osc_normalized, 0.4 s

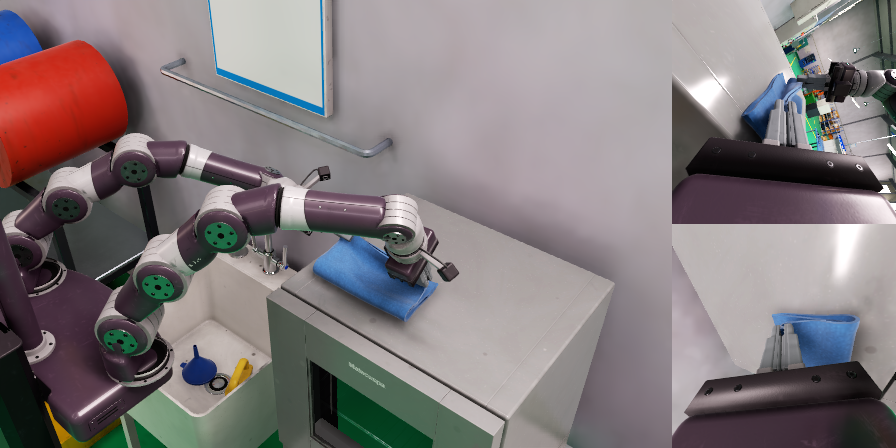R 445 -576 1476, 48 4 -88, -87 -7 -48, 4. L 467 -384 1469, 5 -99 -15, -62 -15 77, 5. Camera -392 -1087 2308, 61 53 -59, 65 -76 -1

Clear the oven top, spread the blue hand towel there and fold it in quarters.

[0.023, 0.004, -0.050, -0.001, 0.025, -0.001, 0.96, 0.025, 0.004, -0.042, -0.012, 0.115, 0.019, 0.94]
